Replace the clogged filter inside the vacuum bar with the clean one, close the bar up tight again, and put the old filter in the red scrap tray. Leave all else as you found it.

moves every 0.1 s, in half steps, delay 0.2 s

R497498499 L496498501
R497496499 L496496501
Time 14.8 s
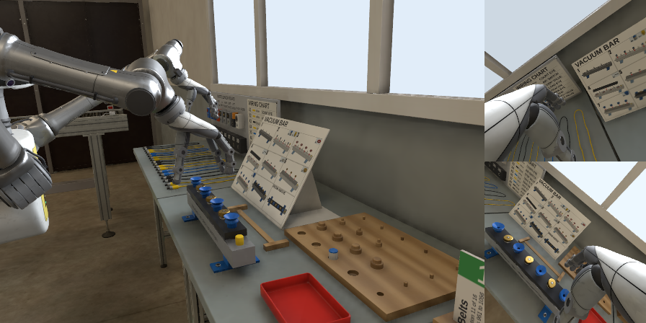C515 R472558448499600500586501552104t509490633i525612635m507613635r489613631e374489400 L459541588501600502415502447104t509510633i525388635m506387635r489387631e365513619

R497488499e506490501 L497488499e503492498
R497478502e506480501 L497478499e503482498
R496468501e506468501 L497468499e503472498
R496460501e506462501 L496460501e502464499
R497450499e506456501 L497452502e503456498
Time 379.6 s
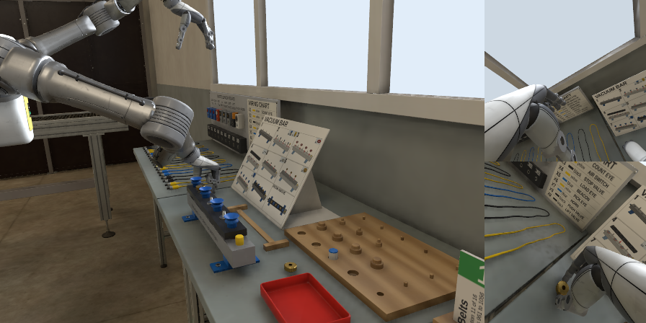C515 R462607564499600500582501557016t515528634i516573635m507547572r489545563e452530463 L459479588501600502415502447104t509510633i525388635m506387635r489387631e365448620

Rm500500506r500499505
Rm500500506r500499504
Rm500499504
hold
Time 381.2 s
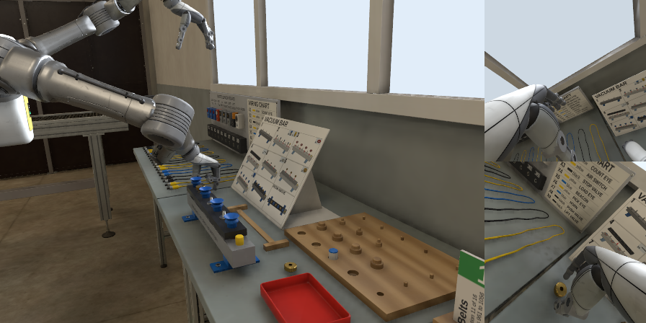C515 R462604564499600500582501557026t514521634i516580635m507547580r489543571e453528463 L459479588501600502415502447104t509510633i525388635m506387635r489387631e365448620

R497466499
R498462501
R498460501e511472505
R498458501
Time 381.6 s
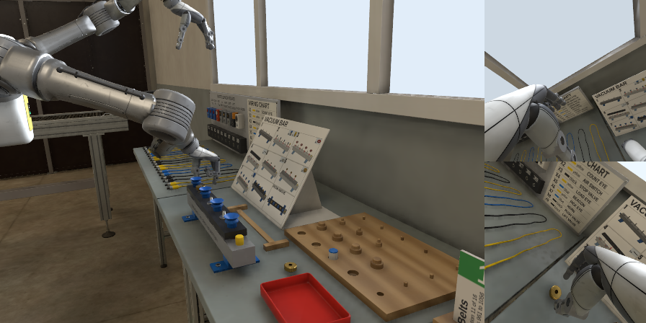C515 R462597564499600500582501557026t514521634i516580635m507547580r489543571e454525462 L459479588501600502415502447104t509510633i525388635m506387635r489387631e365448620

R499454498500502500500
R499452498500506500500
R497450495500510500500
R497450492498514501500
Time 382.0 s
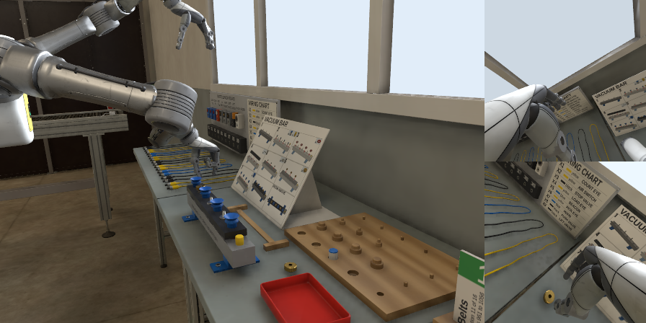C515 R462589564499600500583500555026t514521634i516580635m507547580r489543571e456519461 L459479588501600502415502447104t509510633i525388635m506387635r489387631e365449619

R495450486497516499500
R497452478499520498500e506472498
R499458467500522500500
R500464458500524500500
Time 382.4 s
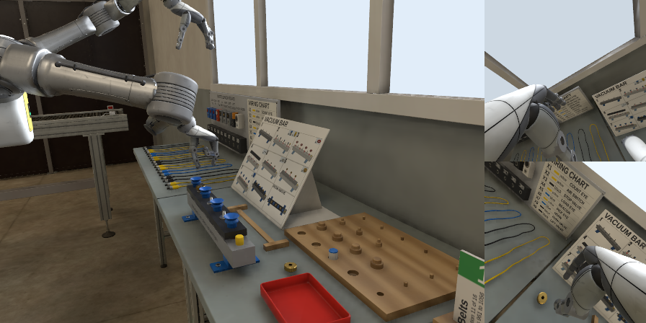C515 R462579561499600500589500545026t514521634i516580635m507547580r489543571e457515461 L459479588501600502415502447104t509510633i525388635m506387635r489387631e365449619

R498478451498526501500
R499486445497530499500
R499492442497530499500
R500494444498532501500
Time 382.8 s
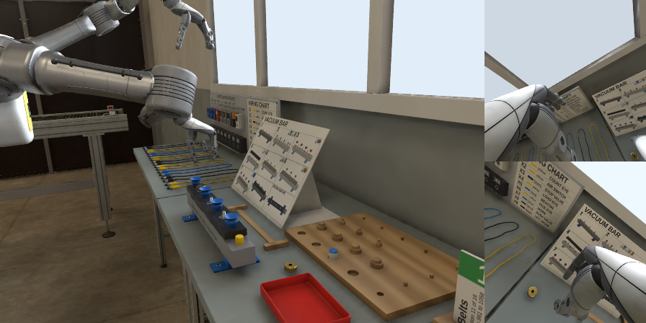C515 R462574551499600501596501528026t514521634i516580635m507547580r489543571e457512456 L459479588501600502415502447104t509510633i525388635m506387635r489387631e365449620

R499498442498532501500
R499500442497534499500e497500478
R500498444499534498500
R500496447499534498500
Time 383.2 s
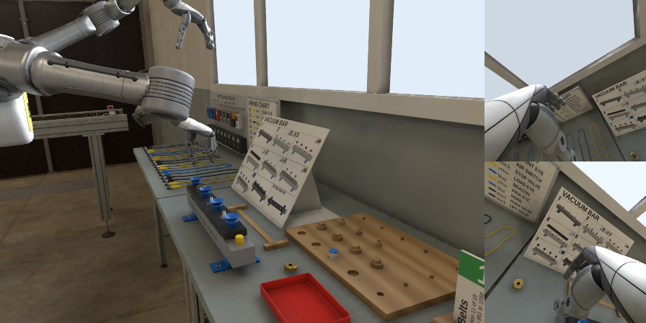C515 R463573539499600501600501506026t514521634i516580635m507547580r489543571e456513450 L459479588501600502415502447104t509510633i525388635m506387635r489387631e365448620

R498498448498532501500
R498496448498532501500
R498496448498530501500
R498496451497530499500e499490484
